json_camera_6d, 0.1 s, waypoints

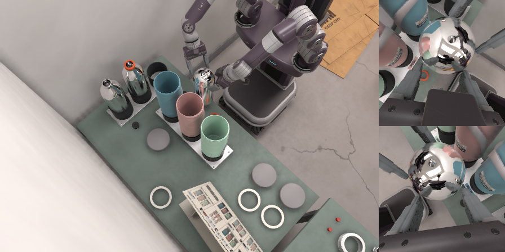R 46 -275 1488, 23 73 64, -92 38 -10, 73. L 119 -207 1461, -43 12 90, 39 -87 31, 72. Base. Camera 1574, -4 -35 -94
{"right": {"position": [0.046, -0.275, 1.488], "rotation": [0.315, 0.569, -0.759, -0.921, 0.377, -0.100], "gripper": 0.073}, "left": {"position": [0.119, -0.207, 1.461], "rotation": [-0.814, -0.484, -0.322, 0.394, -0.867, 0.307], "gripper": 0.072}, "base": [0.000, 0.000, 0.000]}

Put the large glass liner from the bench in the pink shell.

{"right": {"position": [0.050, -0.273, 1.487], "rotation": [0.313, 0.562, -0.766, -0.921, 0.378, -0.099], "gripper": 0.073}, "left": {"position": [0.116, -0.209, 1.462], "rotation": [-0.808, -0.487, -0.333, 0.395, -0.866, 0.307], "gripper": 0.072}, "base": [0.000, 0.000, 0.000]}
